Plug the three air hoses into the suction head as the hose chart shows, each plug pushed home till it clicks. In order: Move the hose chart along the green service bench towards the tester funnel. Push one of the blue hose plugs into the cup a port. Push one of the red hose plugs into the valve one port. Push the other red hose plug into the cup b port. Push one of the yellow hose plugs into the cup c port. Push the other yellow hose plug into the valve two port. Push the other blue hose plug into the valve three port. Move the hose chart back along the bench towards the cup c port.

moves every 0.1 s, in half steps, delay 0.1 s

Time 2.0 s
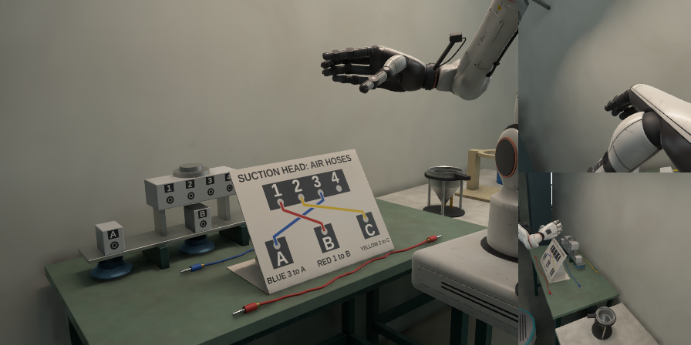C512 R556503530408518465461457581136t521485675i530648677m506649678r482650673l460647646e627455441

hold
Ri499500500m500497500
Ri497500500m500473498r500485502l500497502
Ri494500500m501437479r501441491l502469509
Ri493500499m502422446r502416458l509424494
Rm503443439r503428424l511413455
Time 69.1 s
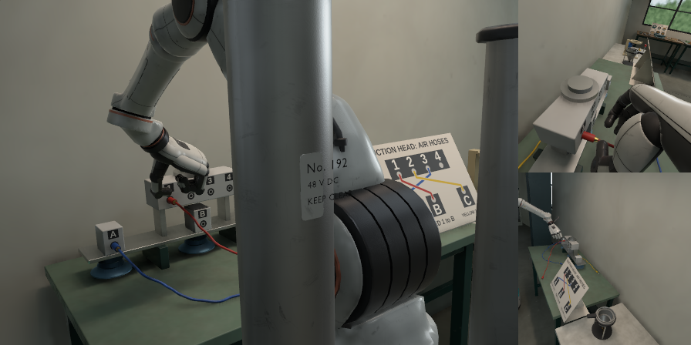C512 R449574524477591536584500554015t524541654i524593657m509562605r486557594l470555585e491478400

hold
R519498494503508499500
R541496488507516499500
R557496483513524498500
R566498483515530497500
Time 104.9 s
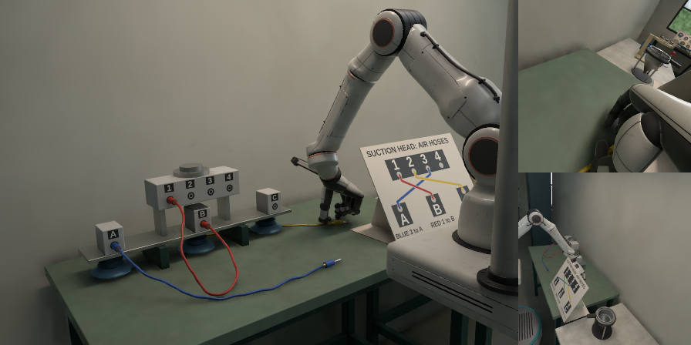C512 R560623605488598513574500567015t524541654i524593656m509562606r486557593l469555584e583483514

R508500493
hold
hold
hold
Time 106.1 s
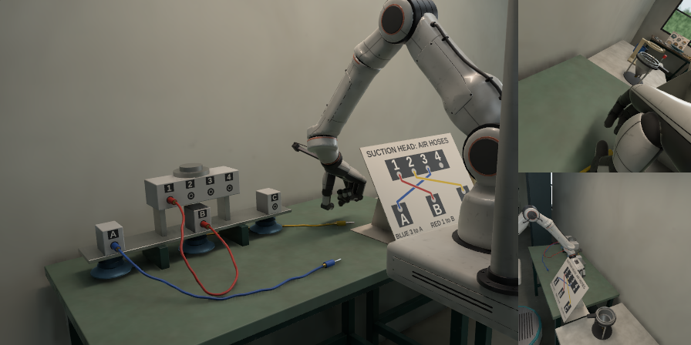C512 R561609604490599513578499563015t524541654i524593656m509562606r486557593l469555584e586476509

R490462493504536497500
R490474493504536497500
R491480491505536498500
R491484491505538498500
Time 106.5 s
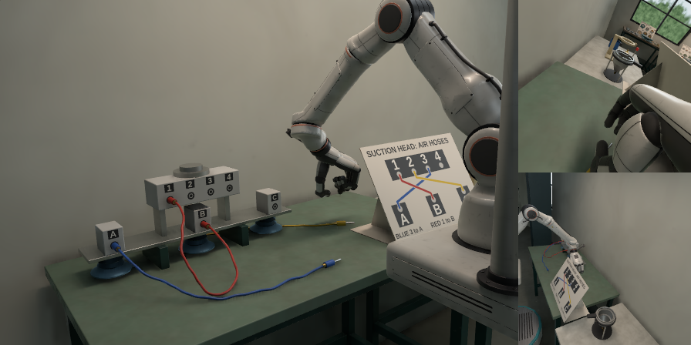C512 R560600603495598519591497541015t524541654i524593656m509562606r486557593l469555584e583477507

R491488491506536497500
R489490492506536497500
R491490491505538498500
R491492491505538498500
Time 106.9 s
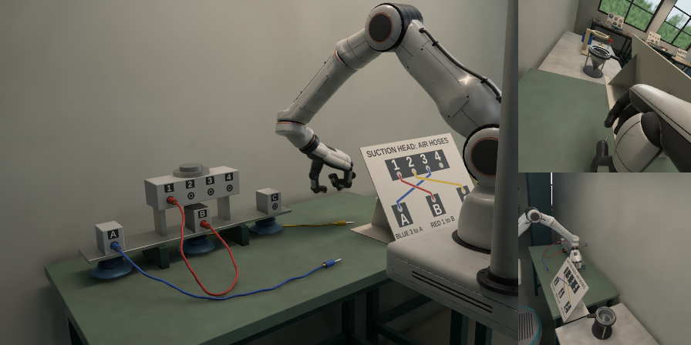C512 R558597602503597524599494514015t524541654i524593656m509562606r486557593l469555584e578481509

R491494491505536498500
R491496491505536498500
R491496491505538498500
R491496491505536498500
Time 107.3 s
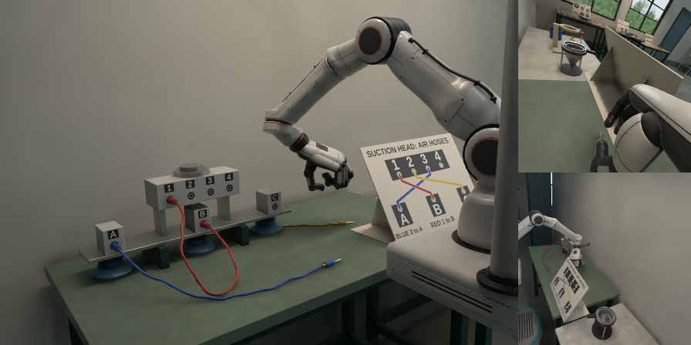C512 R556595600511596526599493486015t524541654i524593656m509562606r486557593l469555584e574488513

R491498491505534498500
R491498491507536499500
R492500494507536499500
R495500493505536498500
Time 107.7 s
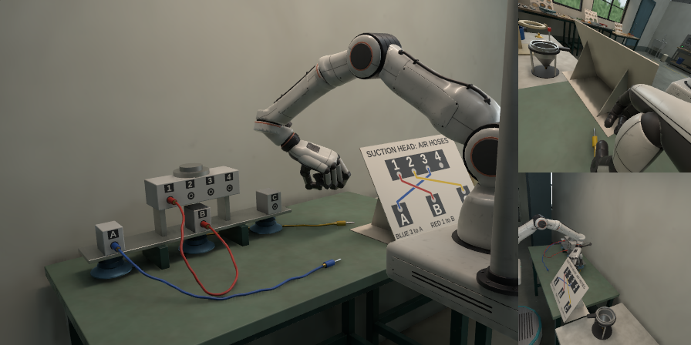C512 R554594598519594527591493459015t524541654i524593656m509562606r486557593l469555584e570496517

R495500493504536500500
R493502492506536501500
R495504493507536499500
R495504493505536498500
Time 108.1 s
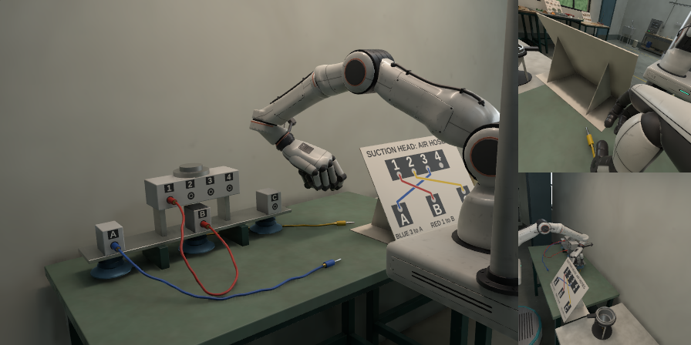C512 R552594596527593524576495435015t524541654i524593656m509562606r486557593l469555584e568504522

R497504494504536500500
R498508495506536501500
R501512494506536501500
R501516494504536500500
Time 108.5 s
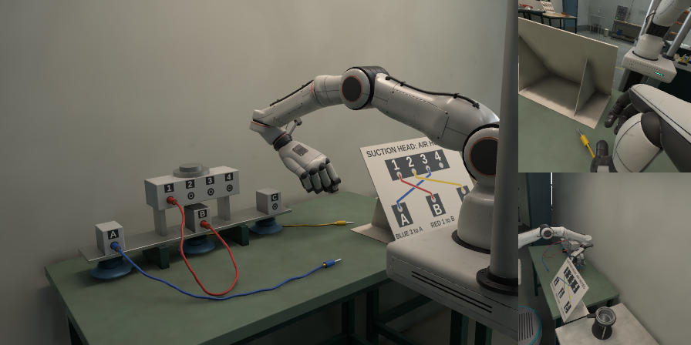C512 R551596595534592520555498417015t524541654i524593656m509562606r486557593l469555584e567514527

R505522496503536499500
R513538498503536499500
R521550500501532498500
R524554502501520498500
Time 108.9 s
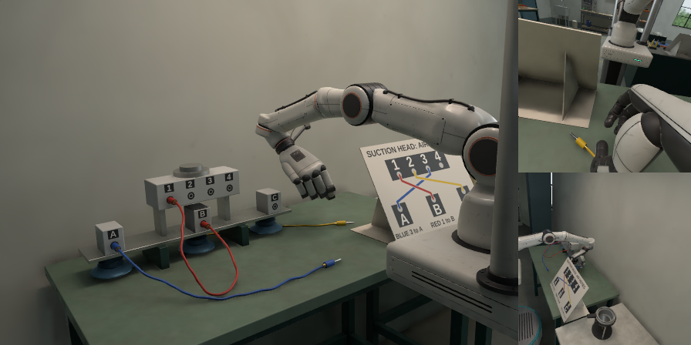C512 R552601593539591512530500405015t524541654i524593656m509562606r486557593l469555584e569524532

R521546502
R515526501
R506506501501498503500
hold
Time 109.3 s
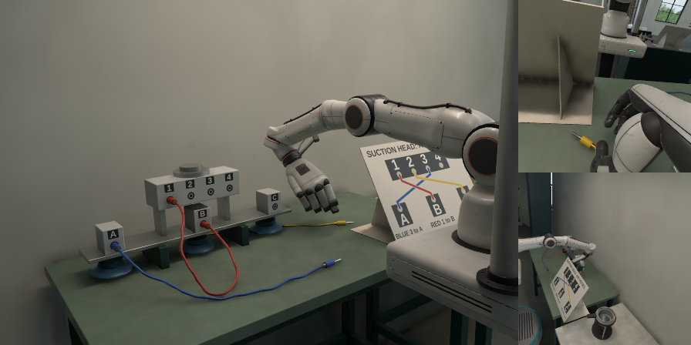C512 R556611594542590509522500402015t524541654i524593656m509562606r486557593l469555584e571530534

hold
R507506499500498500500
R516516500500496500500
R522524501500496500500
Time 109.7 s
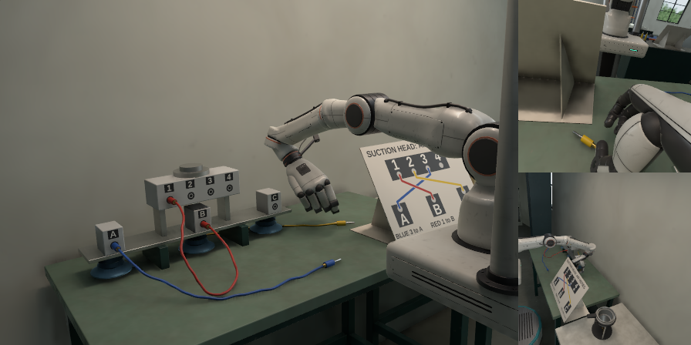C512 R556611594541591509523500403015t524541654i524593656m509562606r486557593l469555584e571529534

R527528501500496500500
R527532501500496500500
R522534501502496501500
R515530501501496503500
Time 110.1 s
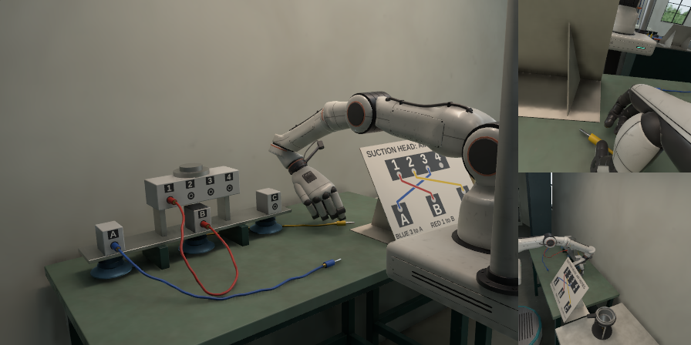C512 R561618594541590510525500403015t524541654i524593656m509562606r486557593l469555584e573529535

R509524500
R505516498
R501510498
R501504498500500500500
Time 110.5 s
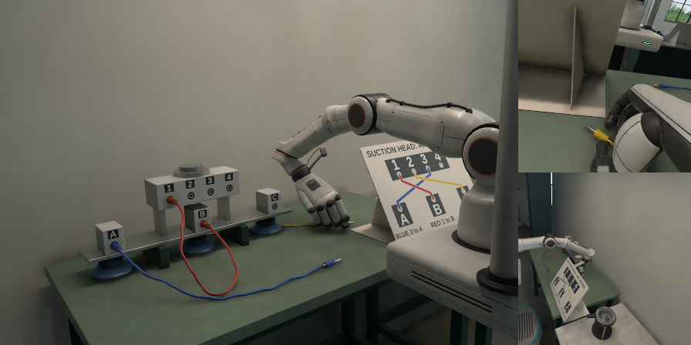C512 R563624595540591511527500404015t524541654i524593656m509562606r486557593l469555584e573530535

hold
hold
Rt500502500i500498500
Rt500504500i500496500
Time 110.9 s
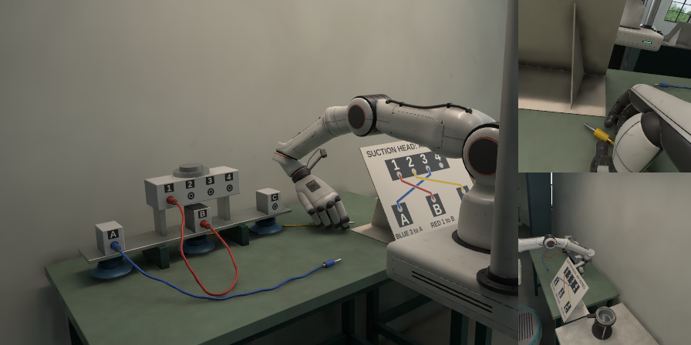C512 R563624595541591511527500404015t524541654i524593656m509562606r486557593l469555584e573530536

hold
Rt500503500i501496500
Rt500502500i501496500
Ri501496500
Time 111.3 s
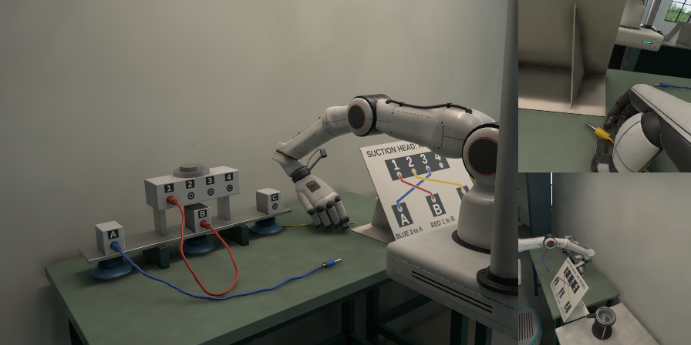C512 R563624595540591511527500404009t525545654i525588656m509562606r486557593l469555584e573530536

Rt499503500i500496500
Ri500496500
Rt499503500i500496500
Rt499503500i500495500
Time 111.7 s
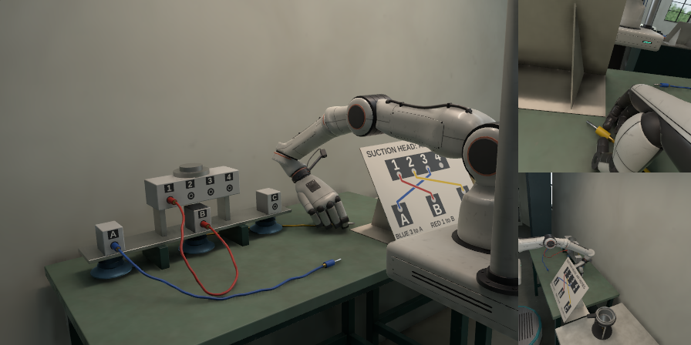C512 R563624595540591511527500404005t525547654i526584656m509562605r486557593l469555584e573530536

Rt500502499i500498499m500500499
Rt501507497i501493496m500500496r500501497l501501497
R501498498t502513494i503488493m500499495r500500496l501501496
Rt501510496i502491495m500500495r500500496
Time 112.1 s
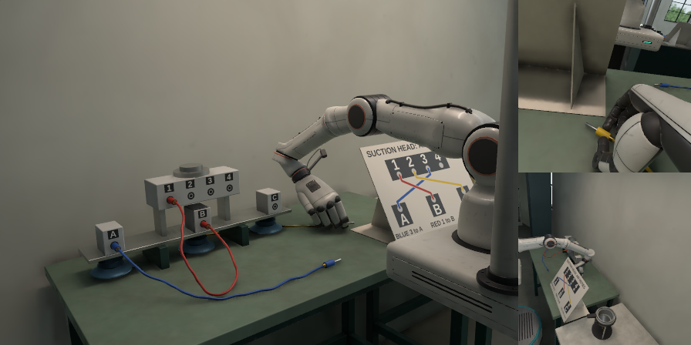C512 R563625595540591511527500404002t525549653i526581656m509562603r486557592l470556583e573530536

R503498499t501506499i501495498m500500495r500500496l501501496
Rm500500495r500500496
Rm500500496r500500496l501501497
Rm500500496r499501496l500501497
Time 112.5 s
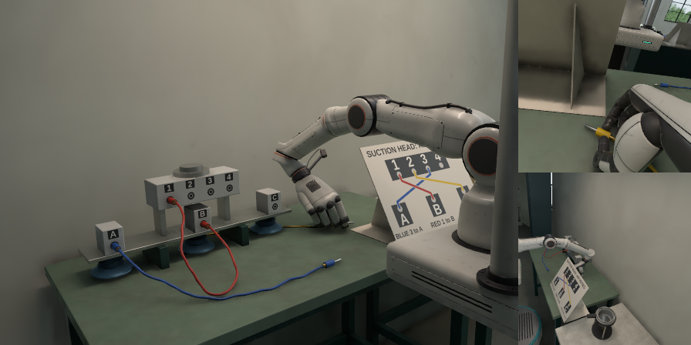C512 R563624595541591511527500404001t524549654i526581656m509561597r486557587l470557578e573531536

Rm500500496r499501496l500501497
R501496498t502507497i501493497m500500496r499501496l500501497
R501486498t502510496i502490495m500501497r500501497l500501497
R503472499m500501497r500502498
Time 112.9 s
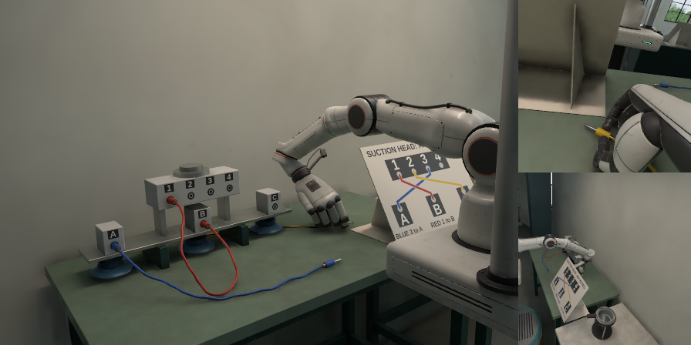C512 R563624595541591511527500404001t524549654i526581656m509562592r486558582l469559574e573530536

R506448506502498501500t502511496i502489495m500502498r500502498
R515426515503496499500l500500499
R531416530505492498500t502512495i501488494r499502499
R546424545508488498500t503515493i502486492
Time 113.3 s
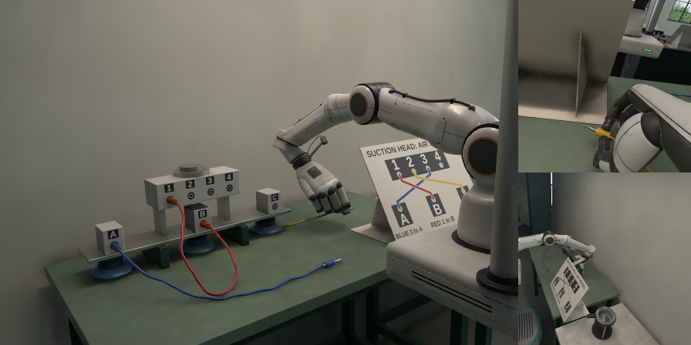C512 R565612597540591514529502404001t524550654i527581656m509564589r486560580l469559573e574523535

R557426555509486496500t503518492i503483491
R558430556510486494500t504520490i504481489r500501499
R558430561513484493500t504522489i504479487
R558432561513484493500t505524488i504477485
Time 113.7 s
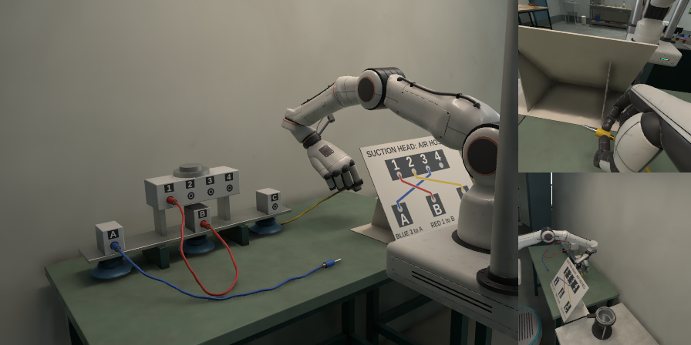C512 R577596610540588525540508409000t524551653i526580656m509564589r486561580l469559572e579514534

R557436558510484494500t504521490i504479487m500500499
R556434560510482494500t505523488i504477485
R558434561513482493500
R558432561513480493500
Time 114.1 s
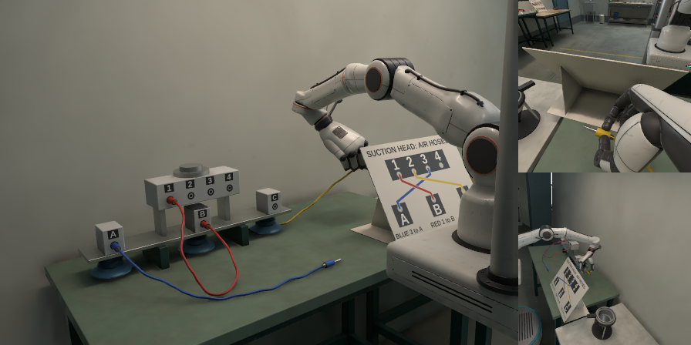C512 R589582625539585537552513415000t523551653i527580656m509564589r486561579l469559572e584508534

R558434561511480492500
R558432561511480492500
R559434559513480493500
R557430558513478493500
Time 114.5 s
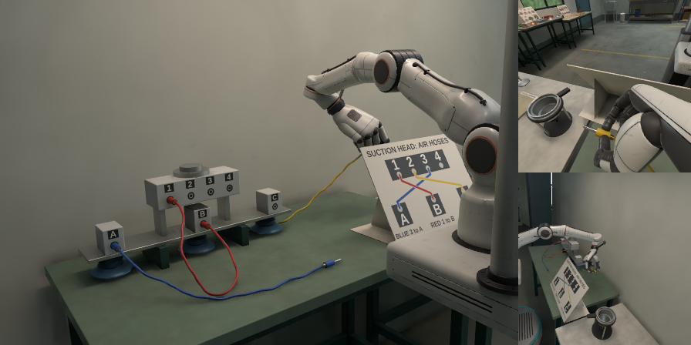C512 R601567639536580548564516425000t523551653i527580656m509564588r486561579l469559572e589504534

R557432555511478492500
R557430555512478491500
R557430554512476491500
R558424552512474491500
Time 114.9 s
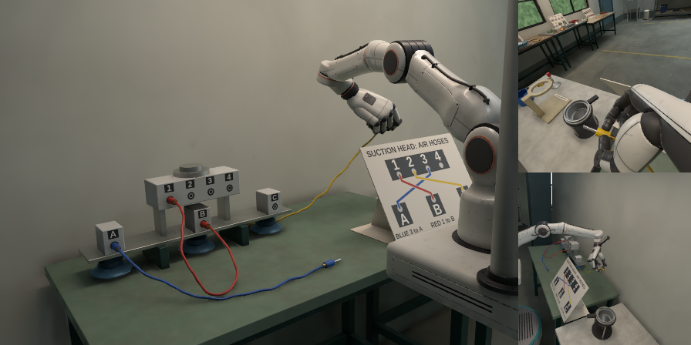C512 R614552652532573560577517438000t523551653i527580656m509564588r486561579l469559572e595499533

R558422545509474491500
R556416535508470489500
R544414503504468488500
R524418468499468488500
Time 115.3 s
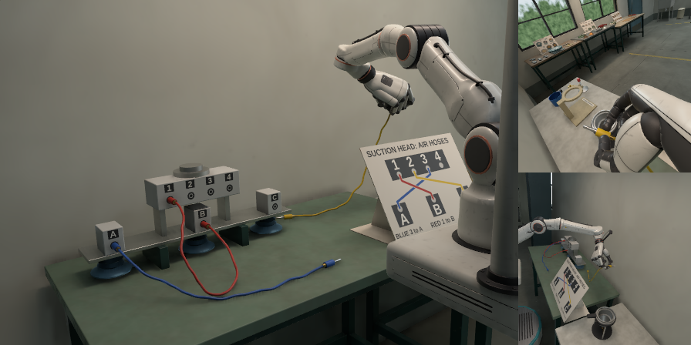C512 R626535662523568569589514457000t523551653i527580656m509564588r486561579l469559572e602490529

R501436430495472488500
R482462406490478490500t506523488
R470480395489484492500
R466488395488488493500
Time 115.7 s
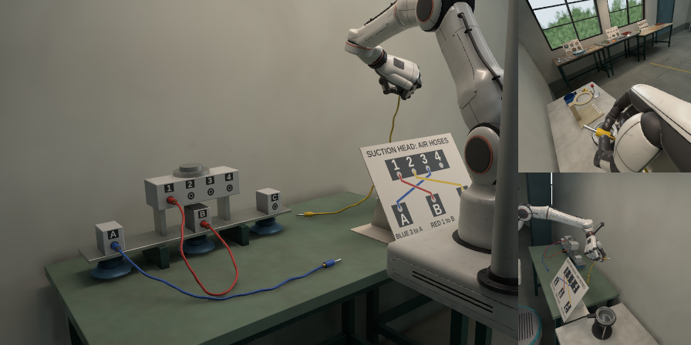C512 R625523647515570570597505475000t524551653i527580656m509564588r486561579l469559572e606471510

R463494396487490495500
R461498395487492495500
R461502400488492496500
R460504401488490498500
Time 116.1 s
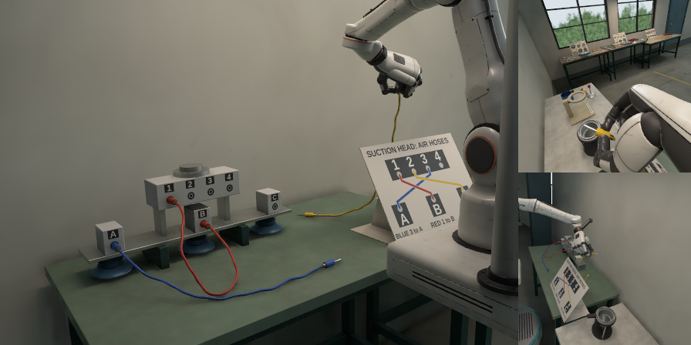C512 R617523624513574566599499483000t524551653i527580656m509564588r486561579l469559572e608460490

R460508401488490498500
R457512398488488498500
R455514403488488498500
R450518403488488498500
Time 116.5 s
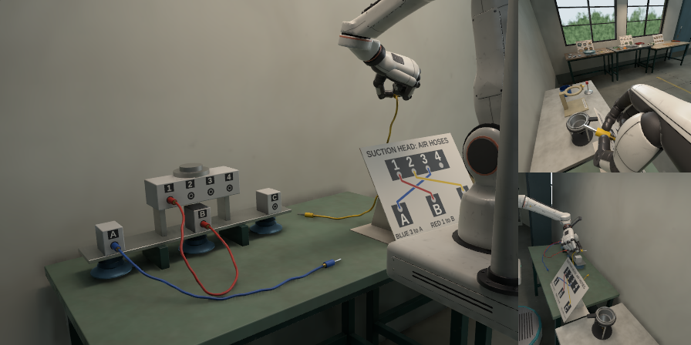C512 R607525603509578562600495492000t524551653i527580656m509564588r486561579l469559572e612456474

R447526408488486498500
R446532414488486498500
R441540420487484500500
R437548427487484500500
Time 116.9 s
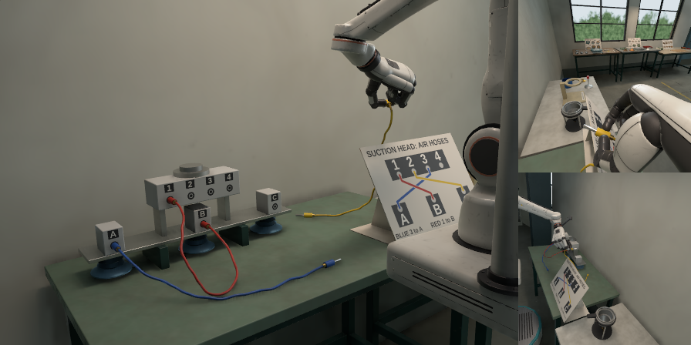C512 R596531583505582557600492503000t524551653i527580656m509564588r486561579l469559572e617454462

R436554438488484501500
R433562443488484501500t506523488
R432568450488482501500
R430572458487482502500
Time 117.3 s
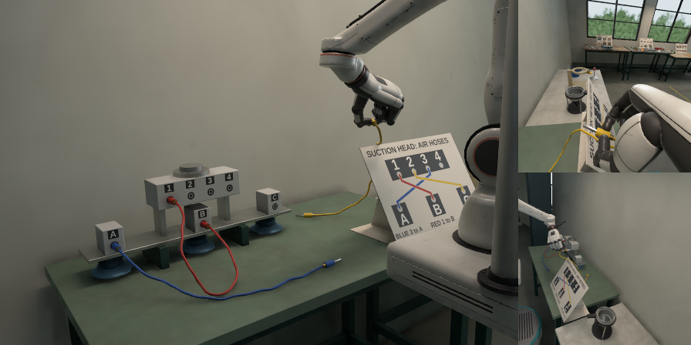C512 R581543570499586551598491516000t524551653i527580656m509564588r486561579l469559572e618454460

R429576464487482502500
R430576469490484501500
R431578472490484501500
R432582475489484503500
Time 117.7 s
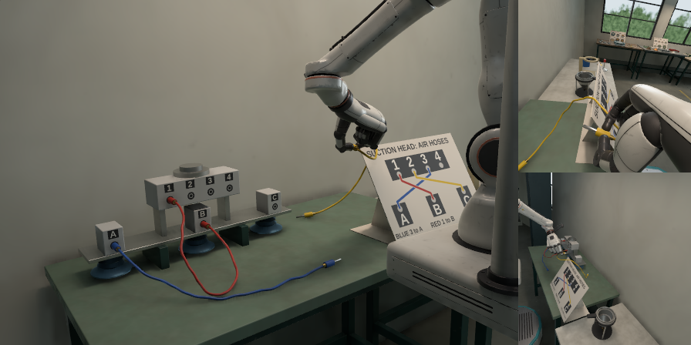C512 R566560562494589545596492528000t524551653i527580656m509564588r486561579l469559572e612455465

R434582478489484503500
R433582480491484504500
R430582483491486504500
R431580485494486503500
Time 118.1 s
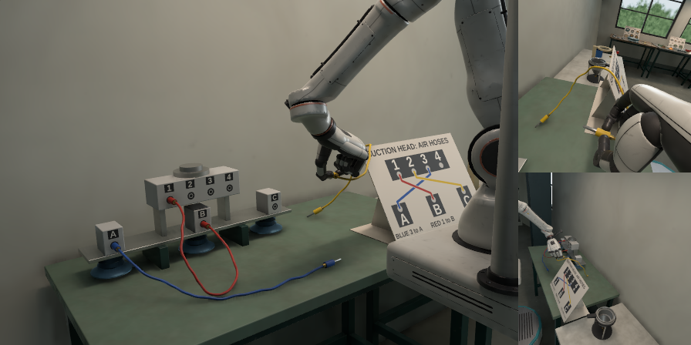C512 R551578557489591539592495539000t524551653i527580656m509564588r486561579l469559572e600457472

R429582489494486503500
R431578493493486505500t507523489
R428576502493488505500
R427570513494488503500t503524488i504476485
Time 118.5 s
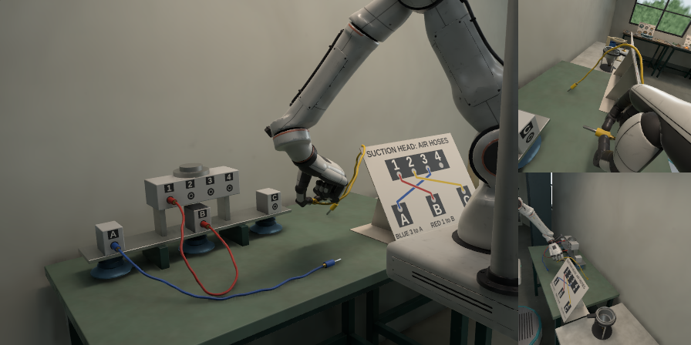C512 R535595555484593533588498548000t525551653i527580656m509564588r486561579l469559572e584463478

R445540527
R465512536
R483498527
hold
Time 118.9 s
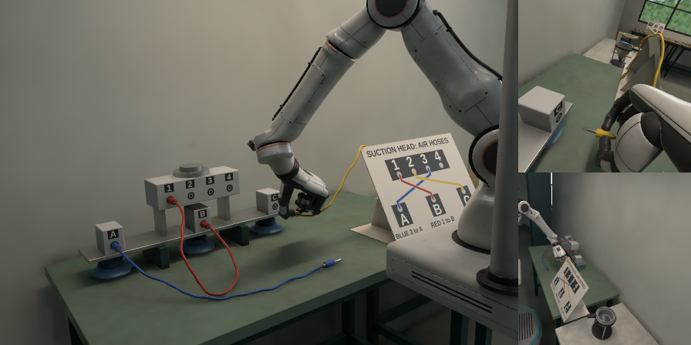C512 R524603561483594531586499552000t522552654i527580656m509564588r486561579l469559572e573471484

hold
R503498499501500503500t505521490i503479488m500501500
Rt505517492i503483490m500501498r500502498l500501498
Rt504513494i501486493
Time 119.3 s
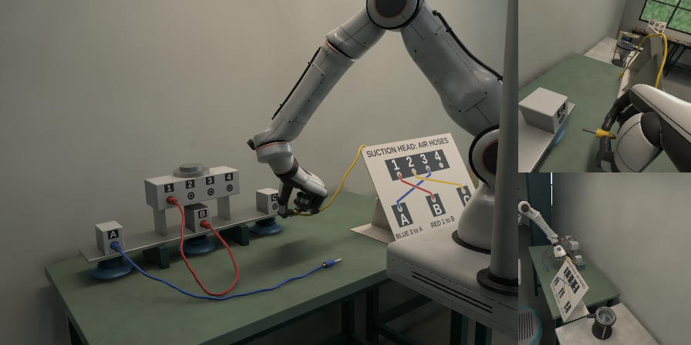C512 R524603561482593531586500552000t522552654i527580657m509564588r486561579l469559572e573471485

Rt504513494i498487493m500500499r500501499l500501499
Rt506516492i494488493m500500501l501500501
Rt505512494i501488494
R502498501t505513494r499499501
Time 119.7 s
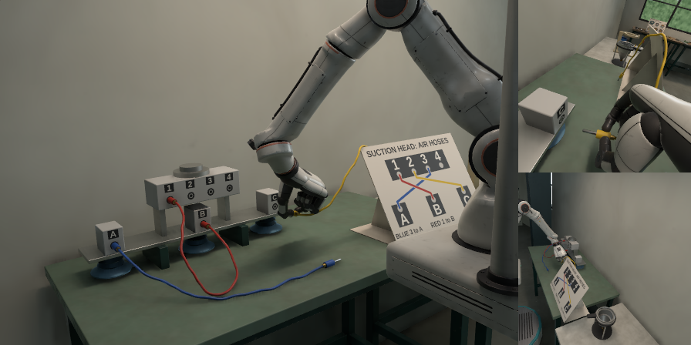C512 R524603561482593531586500552000t521551655i526579657m509565587r486562578l468560571e573471485

R497498505
R494498511500502500500m500499501
R491500518
R489500521500502500500
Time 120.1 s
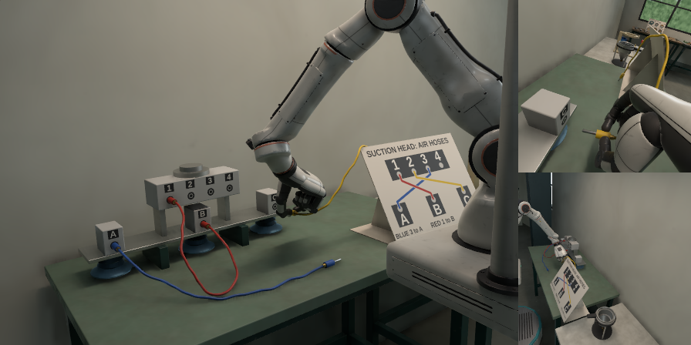C512 R523603563482593531586500551000t521550655i527579657m509564588r485561579l468560572e572472486

R489498524500504500500
R489498524
R488498523501502503500
R486498522501502503500
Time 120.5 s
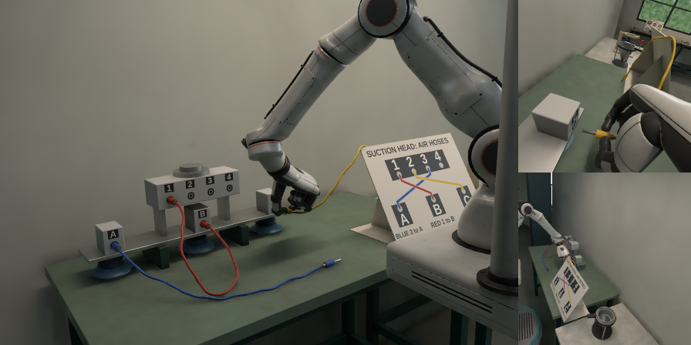C512 R520603568483594531587500549000t521550655i527579657m509564589r485561579l468560572e570474489

R491498516
R494498511
R496498507
R499498506t505516493i502485492l501499501
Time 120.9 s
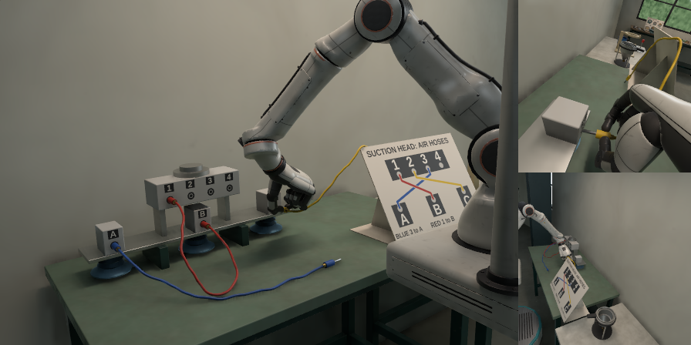C512 R518603571483594531587500549000t521551655i527579657m509564589r485561579l468560572e568476490

Rt505514494i502487493
Rt506517492i503484491
Rt506519491i504482490
R498498504t506522489i503480488
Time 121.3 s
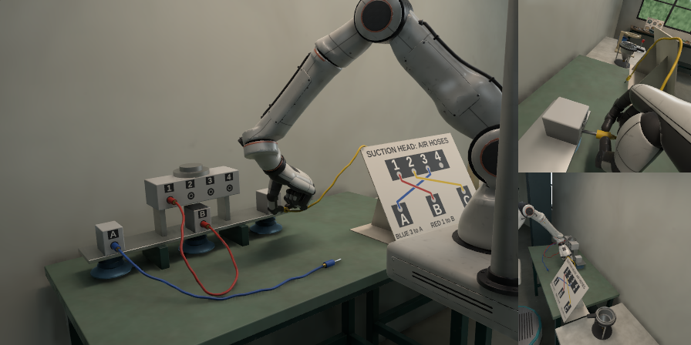C512 R518603572483593531587500548000t521551655i528579657m509564589r485561579l469559572e568477491

R498498504500500500500t507525487i504477486
Rt507526486i505475484
hold
R499498502
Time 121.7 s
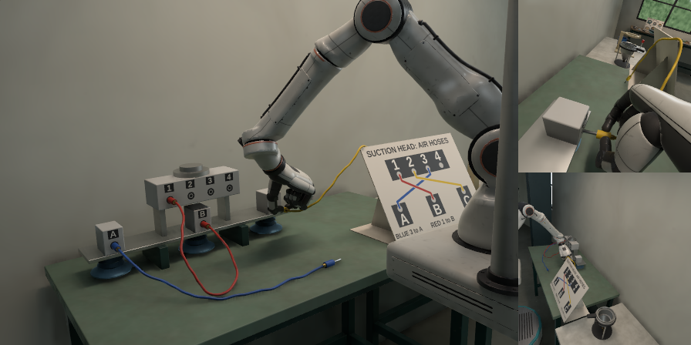C512 R518603572483593531587500549000t520551655i526579657m509564589r485561579l469559572e568477491

R502498496
R505498491500502500500
R505500491500512500500
R502500496498520499500
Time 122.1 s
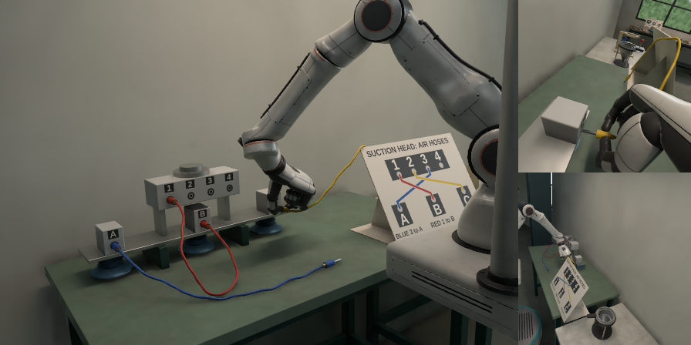C512 R518603571483593531588500547000t521551655i527579657m509564589r485561579l469559572e568476490

R498502499498524499500t507524487i504477486
R498502499498522499500t507526486i504475484
R499500502500514500500
R499498506t507525487i505477486
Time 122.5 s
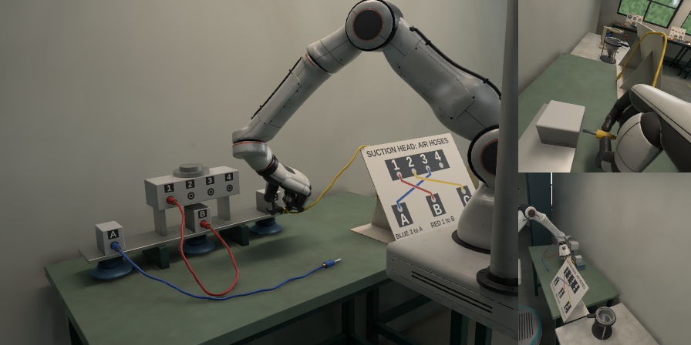C512 R518603571489594533595499533000t521551655i526579657m509564589r485561579l469559572e564480492

R498498508t506522488i504479487
R497498505t506523488i504478487
Rt507525487i505476485
Rt507527486i505475484
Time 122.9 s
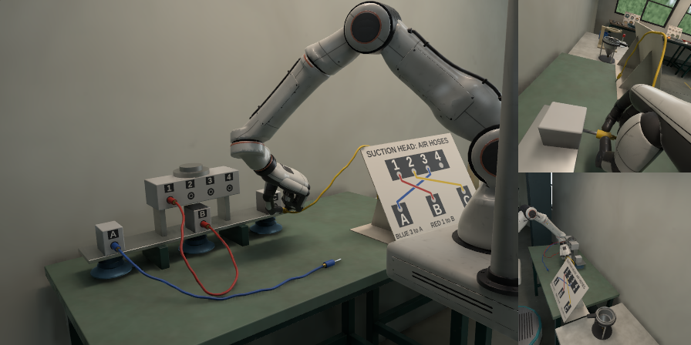C512 R517603572490594533595499531000t521551655i526579657m509564589r485561579l469559572e564482493

Ri505475484
hold
hold
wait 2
R503498499
